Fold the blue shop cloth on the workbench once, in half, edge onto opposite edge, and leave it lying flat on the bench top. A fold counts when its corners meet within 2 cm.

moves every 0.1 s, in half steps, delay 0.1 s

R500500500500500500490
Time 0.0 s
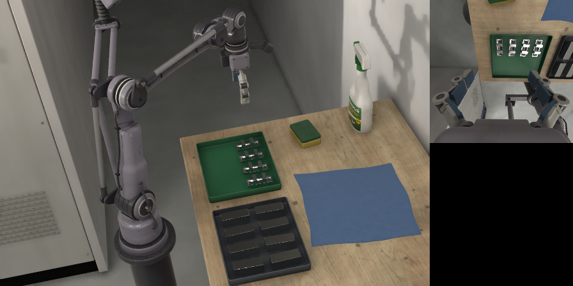C539 R490767640500600500517500401106

R509504475500506500500
R525510435500516500481
R535516407500524500500
R539520401500524500489
R537522402500524500500
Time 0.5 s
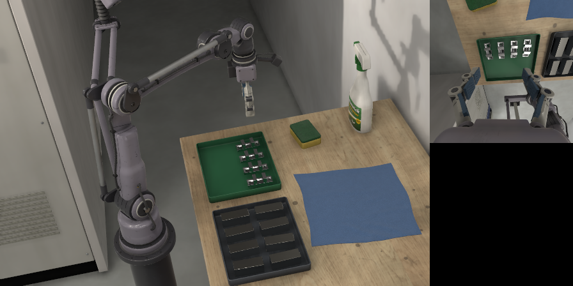C539 R497771623500600500502500400075

R538522404500524500489
R536524405497524499500
R536528405497524499489
R536530405498524501500
R537530407500522500489
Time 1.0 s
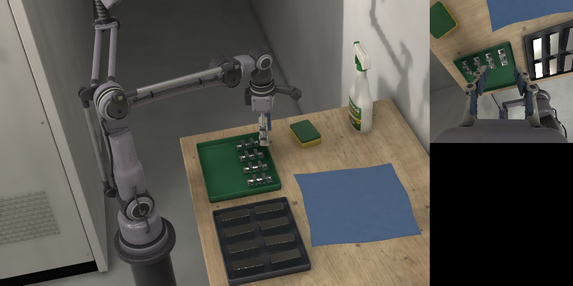C539 R507778597499600500479500402054

R537532407499522498500
R537534407497524499490
R536534409498524501500
R536536409498522501496
R536538409497522499500
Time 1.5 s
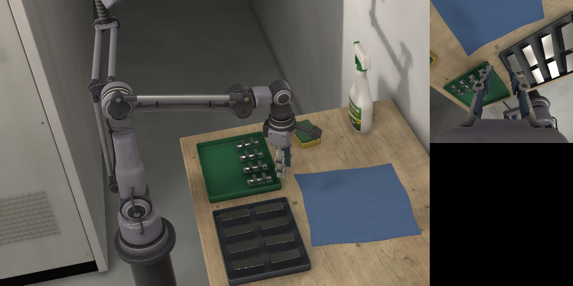C539 R517787572499600501459500409029

R535540407499524498495
R534544410499522498500
R533548413498522501496
R533550414498522501500
R532550417499522498500
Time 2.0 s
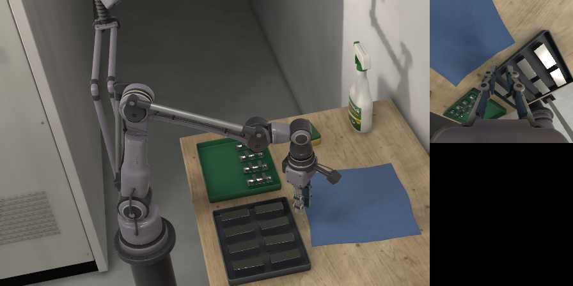C539 R525798550499600500442500418020

R524538438499516498500
R510518472
hold
hold
hold
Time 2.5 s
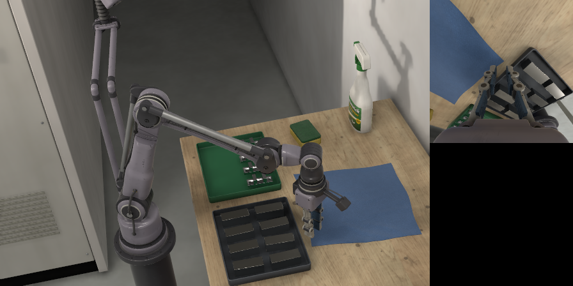C539 R529805540500600500435500424020

hold
R503536503
R507568506
R506560504
R503534501
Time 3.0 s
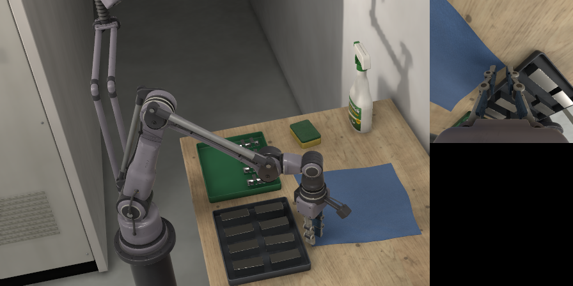C539 R530815540500600500435500424020

R500520500
R500514500
R500508500
hold
hold
R497506497500502500490
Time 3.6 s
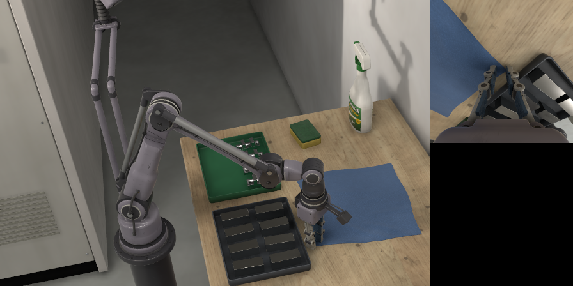C539 R530817540500600500435501424020

R496506495500502500490
R497506497498500501490
R501504502498500501495
R503504503
R503500503
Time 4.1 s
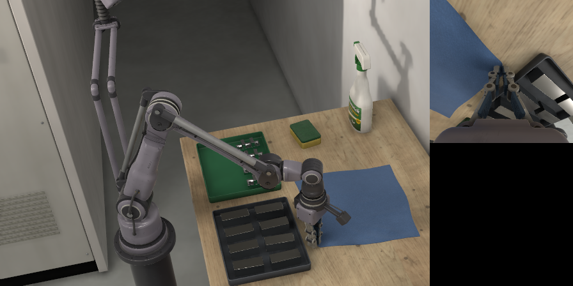C539 R530818540500600500434500425002

R505486507
R510468513
R521450524
R528444530
R520462522
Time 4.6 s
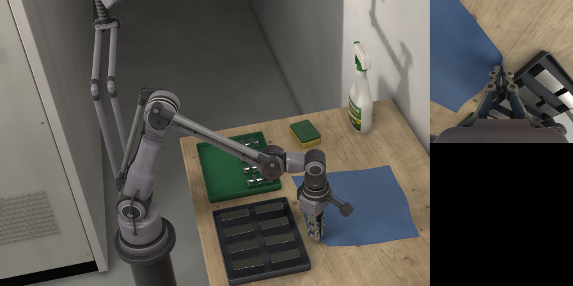C539 R533811543500600500434500425002

hold
hold
hold
R516472532500486500500
R532446565500470500500
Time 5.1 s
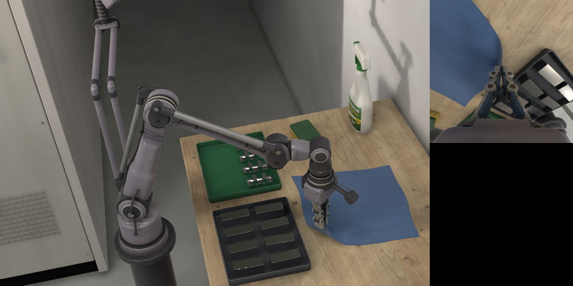C539 R536804549500600500437500422002

R539454581500464500500
R541476583500462500500
R540488581500460500500
R537496578502462499500
R532506576502462499500
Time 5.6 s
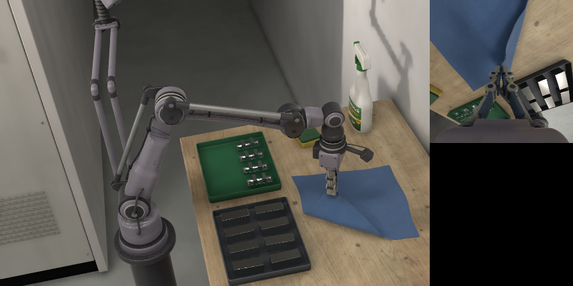C539 R547797570500600500468500405002

R524514572500462500500
R518522568500462500500
R510530565502462499500
R499528559502462499500
R488522555500462500500
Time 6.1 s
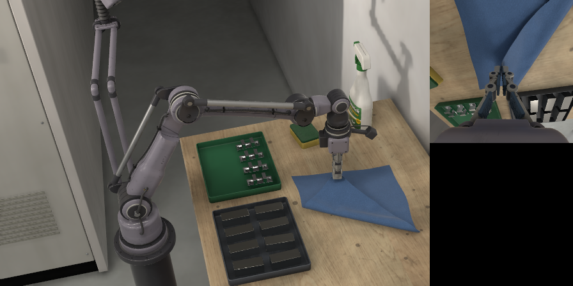C539 R550803588500600500504500400002

R479518548500462500500
R472516542500462500500
R468514537500462500500
R467512531500462500500
R467510525500462500500
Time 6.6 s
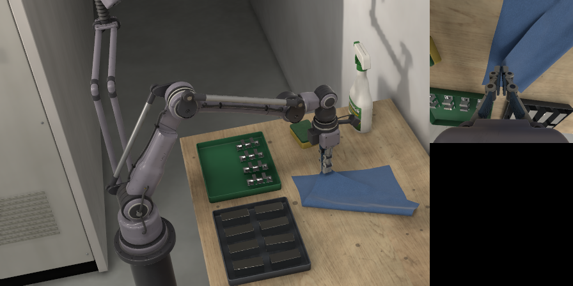C539 R543807599500600500539500408002

R465510519500462500500
R461510514500462500500
R462508512501464502500
R477504507501478502500
R493500503500492500500
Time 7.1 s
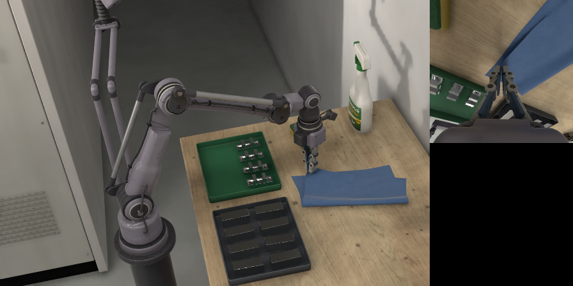C539 R534810603500600500565500424002

R500500500
hold
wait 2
R483506501500492500500
R466512501500484500500
R460514502500482500500
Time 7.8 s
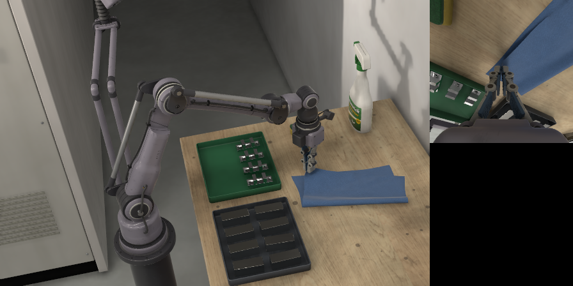C539 R531811603500600500569500427002

R462514503500482500500
R477518503
R492520501501496502524
R500514500
R500506500
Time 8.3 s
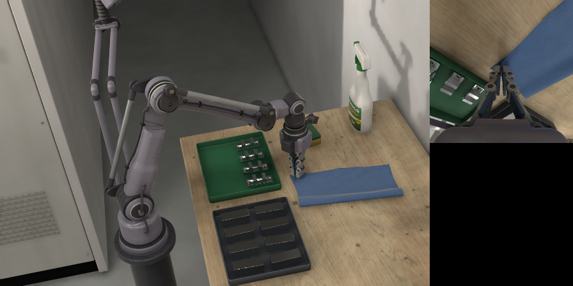C539 R525815604500600500576500435007

R493502505
R486500513500500500495
R483500516
R485500515500500500488
R486502513
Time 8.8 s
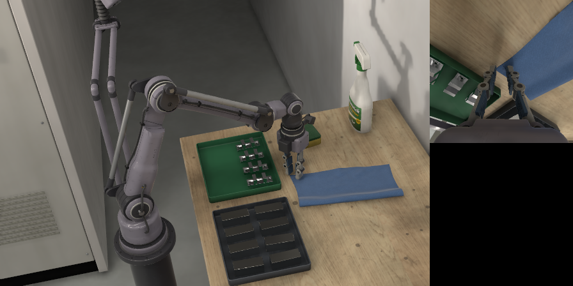C539 R522816606500600500576500435018

R485504511
R490510508
R497514503
R500510500
R500506500500500500500
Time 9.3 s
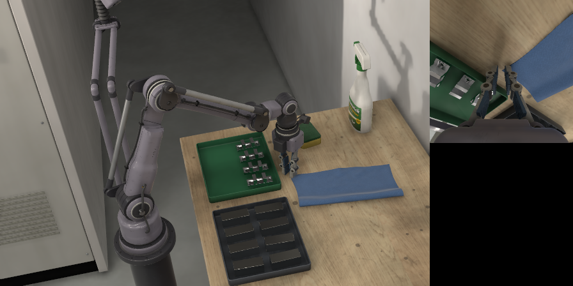C539 R520817608500600500576500435013

hold
hold
R500464500500502500519
R501422497500504500540
R501410491501514502540
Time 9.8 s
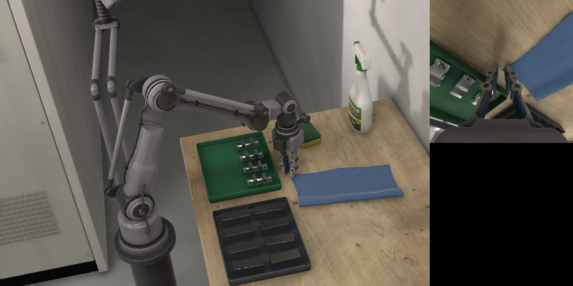C539 R520812608500600500575500434021

R502420484501528502540
R501436482500534500534
R501450482500536500536
R502458480500536500500
R503464481500534500500
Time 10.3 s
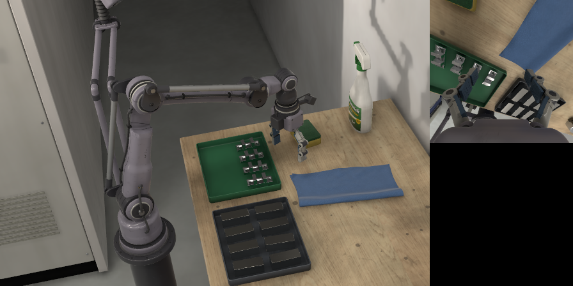C539 R520793604500600500555500416106

R502478488500520500500
hold
hold
hold
hold
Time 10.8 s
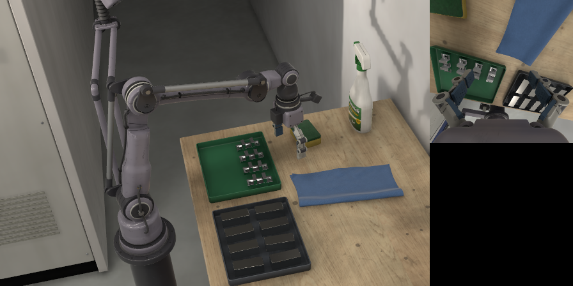C539 R520790602500600500544500410105

hold
hold
hold
hold
hold
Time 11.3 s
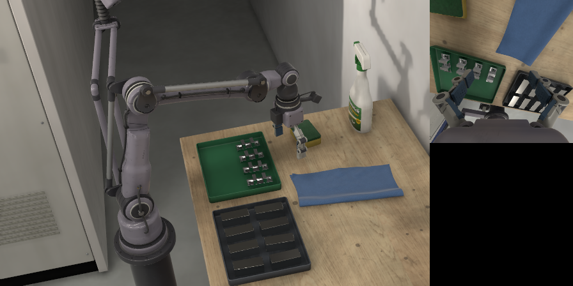C539 R520790602500600500544500410105

done
